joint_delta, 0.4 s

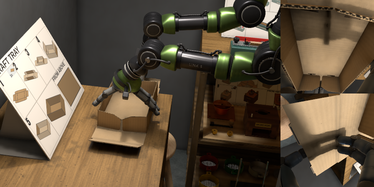R joints -5 5 79 -11 -79 -75, 523 -141 813, 18 49 -86, 6 86 50, 39, tips 0 -29 130, 12 28 130, -12 27 131. L joints -10 2 89 1 -49 -168, 540 121 856, 0 -14 -99, 100 -2 1, 126, tips 0 101 128, 12 -101 129, -12 -99 131. Torso joints 743. Camera 404 1418 1642, 6 -87 -48, -99 -10 6

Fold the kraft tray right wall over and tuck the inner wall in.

R475498562477430512499t500500500i500500500m500500500 L502505486502503499500t500496503i500501501m500505504
